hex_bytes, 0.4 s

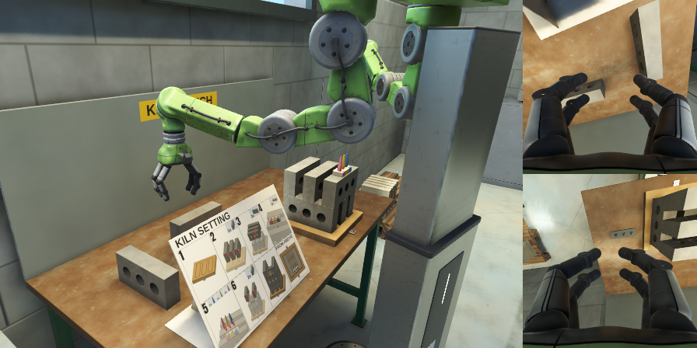R 438 280 1521, 1 100 0, -67 0 -74, 24, tips 18 -20 146, 18 20 146, -18 23 147, -18 -23 146. L -234 415 938, 0 100 -1, -82 0 -57, 65, tips 19 41 146, 18 -40 147, -18 -41 147, -18 41 147. Base. Camera 681, 1 35 94, 100 -3 0

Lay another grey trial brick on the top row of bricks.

8008047FE800800800CF78008008008008008008008008008008008004F15D0A5B7FE806F517A6800800800800800800800800800800800800800800800
